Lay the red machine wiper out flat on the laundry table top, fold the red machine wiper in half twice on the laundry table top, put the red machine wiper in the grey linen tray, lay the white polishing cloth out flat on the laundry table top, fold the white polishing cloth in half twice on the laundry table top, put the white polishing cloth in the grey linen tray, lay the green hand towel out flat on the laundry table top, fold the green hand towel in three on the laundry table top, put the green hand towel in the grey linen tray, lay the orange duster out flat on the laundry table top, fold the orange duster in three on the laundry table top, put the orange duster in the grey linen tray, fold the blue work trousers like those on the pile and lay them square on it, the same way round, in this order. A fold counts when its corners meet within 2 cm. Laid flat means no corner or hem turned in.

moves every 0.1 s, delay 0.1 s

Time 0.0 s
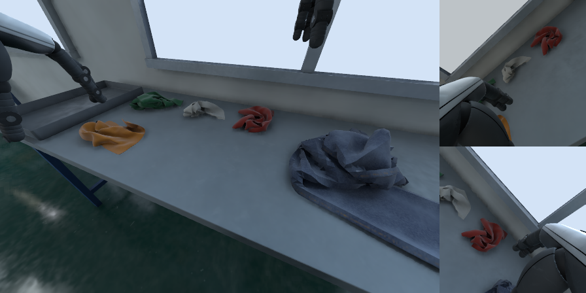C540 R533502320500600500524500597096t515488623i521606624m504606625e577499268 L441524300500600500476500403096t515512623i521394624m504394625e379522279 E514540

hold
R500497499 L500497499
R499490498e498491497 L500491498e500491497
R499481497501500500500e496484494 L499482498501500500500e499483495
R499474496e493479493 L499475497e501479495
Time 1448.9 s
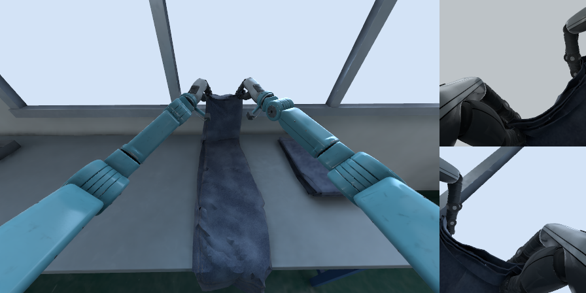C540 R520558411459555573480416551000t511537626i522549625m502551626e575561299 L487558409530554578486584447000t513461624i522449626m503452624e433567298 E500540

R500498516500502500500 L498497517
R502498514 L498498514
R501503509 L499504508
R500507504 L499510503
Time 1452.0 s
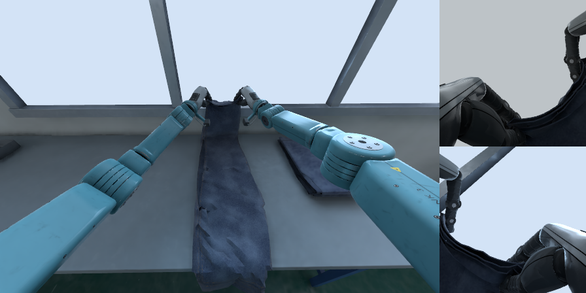C540 R520568415460554574481416552000t512538626i521551626m504552626e569553301 L487568413531554578487584447000t513461624i522449626m503452624e440569297 E500540

R503502484501498499500t506523492i499485494m501492496e523522490 L502504484
R504502481t506520493i501488495m501493496e525511490 L503505482
R503508477e529500491 L503510478
R504511475500499499500t507524492i501486494m501492496e530495491 L502511475500499500500
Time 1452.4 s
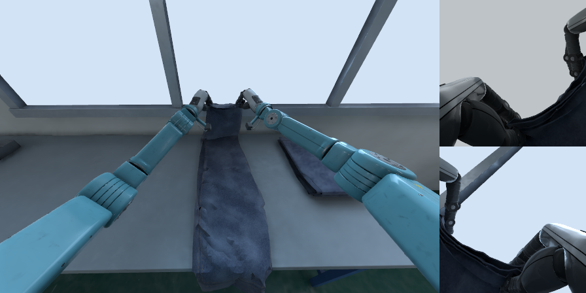C540 R521569407459554573480416551000t510537626i520550626m504552626e583560297 L488570405530555578487584447000t513461624i522449626m503452624e435579292 E500540

R504514476499499499500t506526490i498484493m501491495 L503512474499499501500
R504513477499499500500t506529489i498483492m501490495 L504511475499499501500e491519486
R504512476499499500500t507531487i497481491m501489494 L504512475e492518485
R503514476499498500500t507534486i497480490m501488494 L504514475500499500500e496520483
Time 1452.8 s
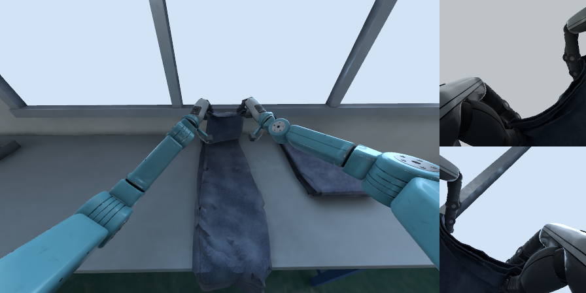C540 R523575397459555573479417551000t511537625i521550625m504552626e593559293 L489575394528555578487583446000t513461624i522449626m503452624e431588286 E500540

R503517478t507535484i497479489 L504517476
R503520479500498500500t506531487i497481491m500489494 L504519477499498500500
R502519478500498500500t506528489i497483492m500490495 L504520478
R503519478500498500500t505520493i498488495m500492496 L505520478500498500500
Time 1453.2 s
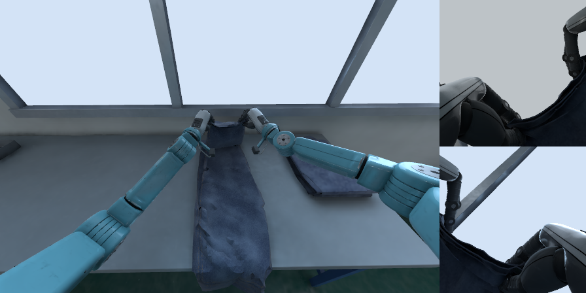C540 R524582387457555571478417551000t511538625i522550625m503552626e599563288 L491582384527556578488583445000t513461624i522449626m503452624e432597277 E500540

R503519479500498500500t505520494 L505520477
R504520481500498500500 L505521478500498500500
R503521482499498500500i498488495 L503523480
R502523483 L503524481499499500500
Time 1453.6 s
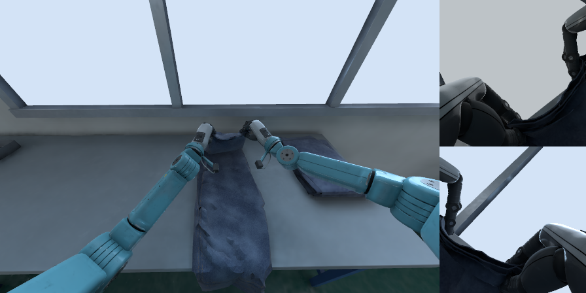C540 R525589380455555570477417551000t511537626i522550626m503552626e602567284 L492590376525556579489583445000t513461624i522449626m503452624e434603270 E500540

R502524484499498499500 L502523482499498500500
R501524484 L502523482
R502523484499498500500 L503523481499498500500e508512476
R502521486 L502522484
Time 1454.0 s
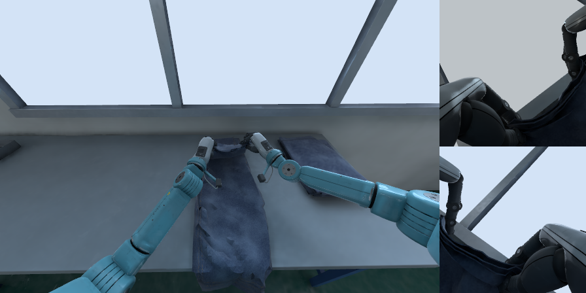C540 R526599373454557569475418551000t511537626i523550626m503552626e605572280 L493599368523557579490582444000t513461624i522449626m503452624e438609259 E500540

R502520490500498500500 L502520489500499500500
R501519492 L502519492500499500500
R501518493 L501518491500498500500e509505485
R501517493500499500500 L501517491e504503488
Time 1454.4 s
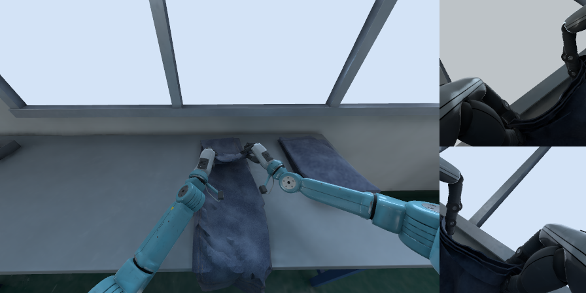C540 R527608368453557567474418551000t511537626i523550626m503552626e605576277 L494608363522557579492582443000t513461624i522449626m503452624e442612251 E500540

R501518493 L502518492500499500500e502502490
R500517493499499500500 L502518492e502502491
R500518493499498500500 L501518492500499500500e500502493
R500513495 L501514494e499502495
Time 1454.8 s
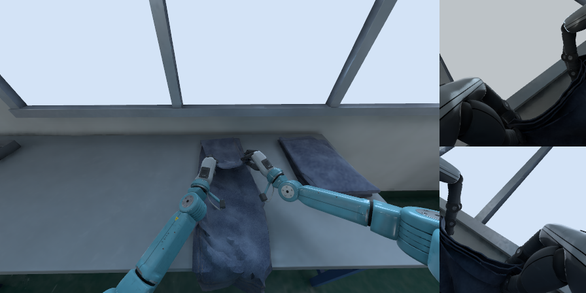C540 R527615365452557567473418551000t511537626i523550626m503552626e604579276 L495616359521557580492582443000t513461624i522449626m503452624e443614247 E500540

R500506498 Le499501498
L500502500
hold
hold
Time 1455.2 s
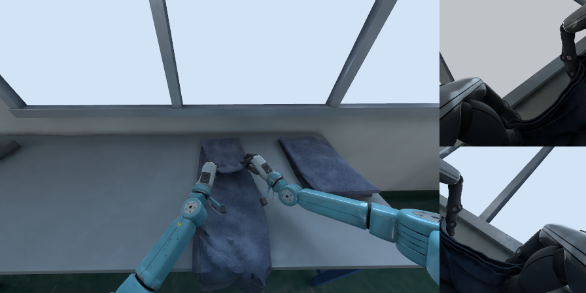C540 R527618363451557566472418551000t511537626i523550626m503552626e604580275 L495619358520557580493582443000t513461624i522449626m503452624e443614245 E500540

hold
R500503497500502500500 L500503495500501500500e491500500
R499505493500504500500 L500507490500503500500e482500500
R499507490500505500500 L499510488500505500500e478500500
R500507490501505500500 L499510489500505500500e479499501
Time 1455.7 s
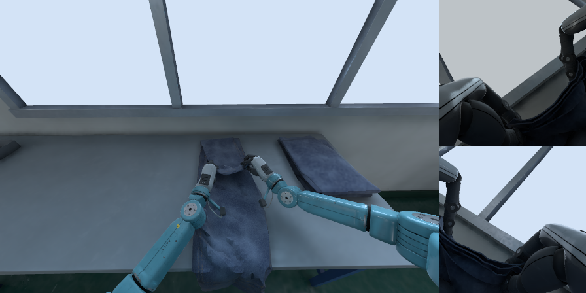C540 R527620362453557567474418551000t511537626i523550626m503552626e604581274 L495621356521557579492582443000t513461624i522449626m503452624e440614245 E500540

R501509492 L500510490e484499500
R500511494 L501509491e491500499
R500512494 L501510492e493500498
R500510494 L499510493e493500498
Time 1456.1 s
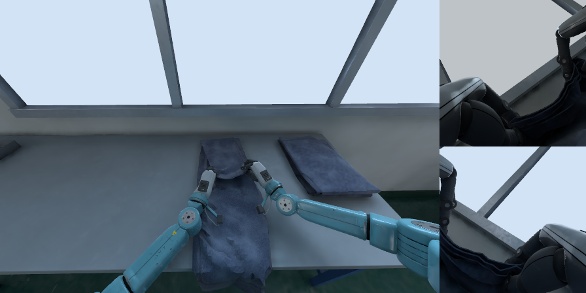C540 R527624358456557569476418552000t511537626i523550626m503552626e603584272 L495625351525557578489582444000t513461624i522449626m503452624e432614245 E500540

R500506496 L499506495
hold
R500501500
hold
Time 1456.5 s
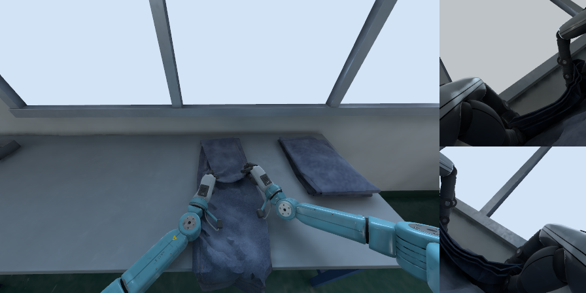C540 R527626357456557569476418552000t511537626i523550626m503552626e603585271 L495627349525557578489582444000t513461624i522449626m503452624e431614244 E500540

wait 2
R499498501t505520493i497489495m501493496 L500498502
R499496503t505516495i497492497m501494497 L500496503t504478491i498516493m502504497
R498495504t504506497i499501499m501501498 L500495504t503494497i499502498m501495500
R498495503t504504499i500502500m501500499 L500495504t503499500i501496501m501495501
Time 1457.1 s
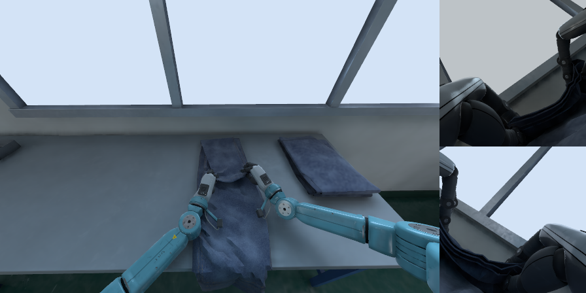C540 R527625358456557569476418552000t511537626i521551626m503552626e603585272 L495626350525557578489582444000t512461624i518447626m504450625e432614245 E500540

R498495503t504498499i500507499m501506499 L500495504t503506501i503492500m500490501
R500496503t505503499i500506500m501502500 L499495503t503503501i501497498m500493501
R506497502t504498498i499511497m500507499 L494496501t502509500i501490498m500488500
R512498501t503500499i500507498m500502500 L488497498t500502500i501497498m500497500
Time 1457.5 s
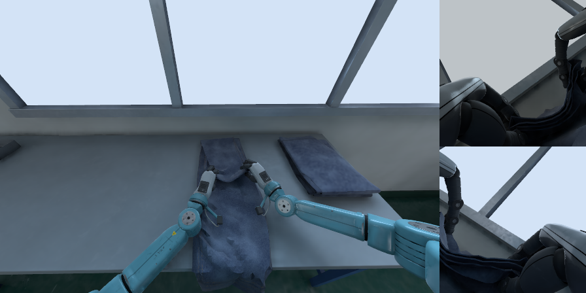C540 R526623359456557569476418552005t514536625i521555626m504557625e603584272 L495624351525557578489582444008t515464625i521441626m504442625e432614246 E500540

R515498500t501493499i500508499m500506500e509491498 L485499496t499505500i500494500m500495500
R515498500t499494500i500503501 L485499496t499503500i499498501m500498500
R516498500t498490500i500506501m500509500 L485499497t500509500i499493501m500492500
R515499499t499490501i500507501m500509500 L486498496t500508500i500494500m500493500
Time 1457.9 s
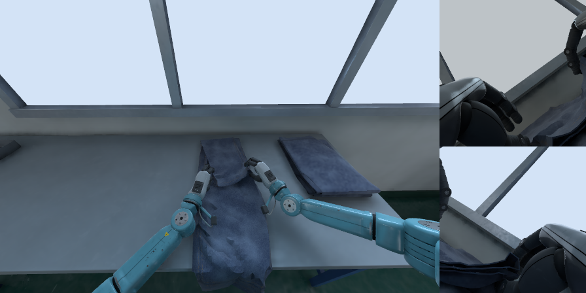C540 R533623359456557569476418552018t516531624i521565624m504563625e607581271 L489624350525557578489582444021t515470625i521434625m504435625e426613244 E500540

R513494494t499493501 L488495493i500495500
R511489490 L490490490
R509487487t500499500 L490487488
R508487487 L491487488
